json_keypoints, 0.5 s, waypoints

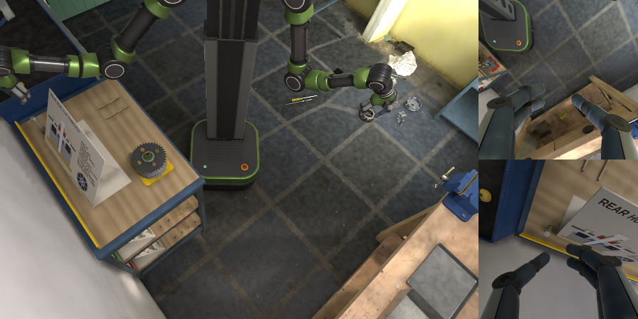R 280 -824 1138, 3 1 -100, 36 93 2, 24, tips 0 -21 146, 12 20 147, -12 20 147. L 308 582 1130, 0 0 -100, 4 100 0, 40, tips 0 29 145, 12 -28 147, -12 -28 146. Base. Camera 1049 -57 2176, -44 7 -89, 2 100 7
{"right": {"points": [277.0, -825.8, 1257.5, 272.2, -844.9, 1137.0, 288.0, -803.7, 1138.0], "thumb": [0.0, -21.5, 145.8], "index": [11.5, 19.8, 146.7], "middle": [-11.5, 19.9, 146.5]}, "left": {"points": [307.5, 582.2, 1249.8, 308.9, 612.1, 1129.7, 306.5, 552.2, 1129.8], "thumb": [0.0, 29.1, 145.2], "index": [11.5, -28.0, 146.6], "middle": [-11.5, -27.8, 146.4]}, "base": [0.0, 0.0, 0.000]}

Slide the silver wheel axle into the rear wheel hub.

{"right": {"points": [268.6, -863.4, 1133.3, 260.7, -883.4, 1013.2, 276.5, -842.1, 1013.4], "index": [11.5, 19.9, 146.6], "middle": [-11.5, 19.2, 146.4]}, "left": {"points": [307.6, 582.1, 1249.8, 309.0, 612.2, 1129.8, 306.6, 552.0, 1129.8], "thumb": [0.0, 29.2, 145.1], "index": [11.5, -28.2, 146.6], "middle": [-11.5, -28.0, 146.4]}, "base": [0.1, 0.1, 0.000]}
